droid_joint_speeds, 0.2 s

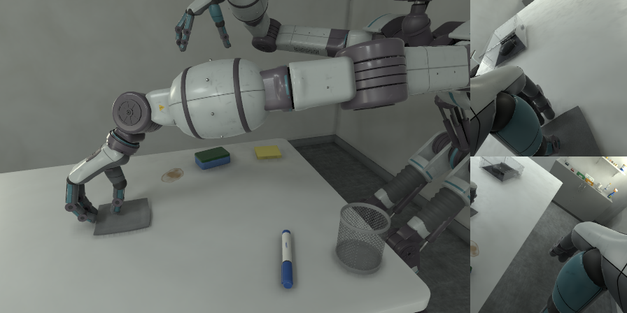R joints 127 44 -59 103 -112 101 -130, 771 -183 1206, 0 0 -100, 100 0 0, 119, tips 21 -13 152, 30 130 154, 6 130 155. L joints 130 22 -113 45 89 -47 34, 1085 222 909, 1 0 -100, -100 -6 -1, 28, tips 21 -34 153, 30 -82 154, 6 -82 154. Torso joints 345. Camera 903 860 1317, -18 -88 -44, -97 22 -4

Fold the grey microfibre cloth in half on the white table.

[-0.01, 0.00, 0.00, -0.01, 0.00, -0.01, 0.00, 0.00, 0.000, 0.000, 0.000, 0.000, 0.000, 0.000, 0.000, 0.000, 0.000, -0.02, -0.02, -0.07, -0.02, 0.05, 0.05, 0.00, 0.76, 0.000, 0.000, 0.000, 0.000, 0.000, 0.000, 0.000, 0.000, 0.000, 0.003]
